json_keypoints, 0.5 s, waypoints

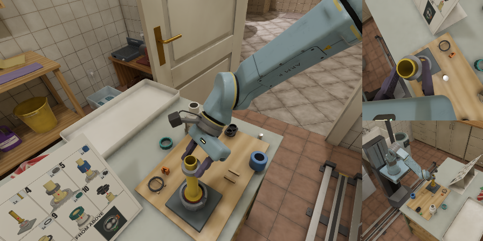R 600 93 212, 23 63 -74, 94 -34 1, 47. Camera 411 306 603, 50 -54 -68, -79 -61 -9
{"arm": {"points": [572.4, 17.2, 300.6, 569.0, 104.0, 211.4, 631.7, 81.3, 211.8]}}

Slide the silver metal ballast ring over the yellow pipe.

{"arm": {"points": [572.2, 18.5, 232.3, 573.5, 103.6, 143.0, 627.0, 84.2, 143.4]}}
